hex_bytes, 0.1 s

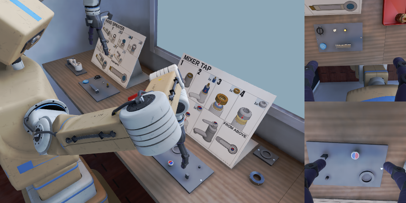R 68 602 475, 0 100 0, -64 0 77, 101, tips 0 -60 146, 0 58 147. L -247 407 928, 0 100 0, 64 0 -77, 126, tips 0 75 146, 0 -74 147. Base. Camera 677, 0 62 79, 100 0 0

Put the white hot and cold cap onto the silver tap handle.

7FD7FF82B80080080051F80081A8038007D27FC800800800800800800000800800800800800800800800800
